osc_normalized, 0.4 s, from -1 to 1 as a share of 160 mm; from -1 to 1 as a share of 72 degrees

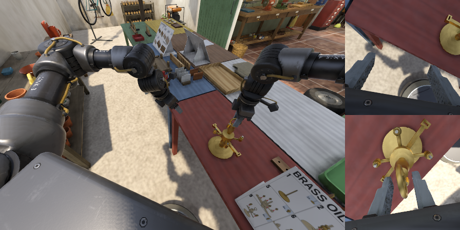R 568 -113 256, 0 -1 -100, -100 -6 0, 31. L 544 181 273, 42 -25 -87, -51 -86 0, 84. Base. Camera 124 28 714, 62 24 -75, 36 -93 0

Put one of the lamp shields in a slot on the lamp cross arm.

[0.059, -0.289, 0.171, -0.010, -0.025, 0.059, 0.44, 0.000, 0.000, 0.000, 0.000, 0.000, 0.000, -0.52, 0.000, 0.000, 0.000]
